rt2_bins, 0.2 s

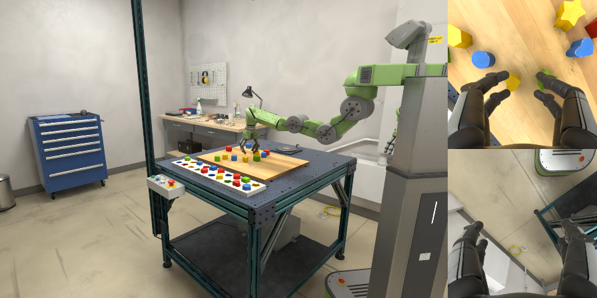R 451 -364 89, 0 0 -100, 0 100 0, 126, tips 18 -74 147, 18 74 147, -18 74 147, -18 -74 147. L 586 571 94, 19 2 -98, 7 -100 -1, 44, tips 18 30 146, 18 -30 146, -18 -29 146, -18 29 146. Base. Camera -969 904 523, 96 -11 -25, -11 -99 -1

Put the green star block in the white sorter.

0 128 128 128 128 128 128 0 128 128 128 128 128 128 128 128 128 128 128 128 135 107 130 128 101 86 166 128 128 128 128 128 128 128 128 128 128 128 128 128 128 128
